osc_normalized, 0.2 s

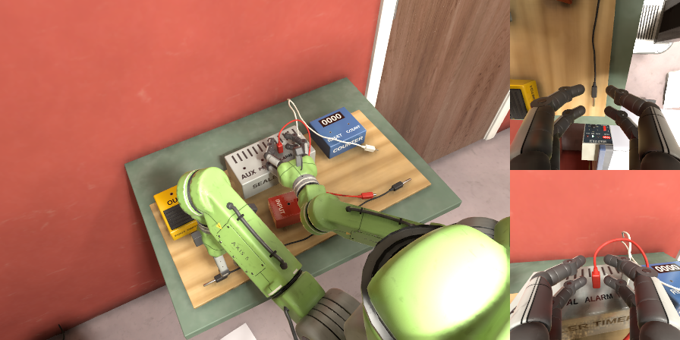R 649 49 119, 98 -15 -16, -15 -99 0, 26, tips 18 -21 146, 18 21 147, -18 21 147, -18 -21 147. L 448 307 106, 0 0 -100, -100 0 0, 30, tips 18 23 147, 18 -23 147, -18 -22 147, -18 23 147. Base. Camera 25 379 956, 56 -23 -80, -47 -88 -8

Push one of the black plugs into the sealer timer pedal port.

[-0.098, 0.007, 0.032, 0.000, 0.000, 0.000, 0.60, 0.000, 0.000, 0.000, 0.000, 0.000, 0.000, 0.000, 0.000, 0.000, 0.000, 0.000, 0.000, 0.000, 0.000, 0.000, 0.000, 0.000, 0.000, 0.53, 0.000, 0.000, 0.000, 0.000, 0.000, 0.000, 0.000, 0.000, 0.000, 0.000, 0.000, 0.000, 0.000, 0.000, 0.000]
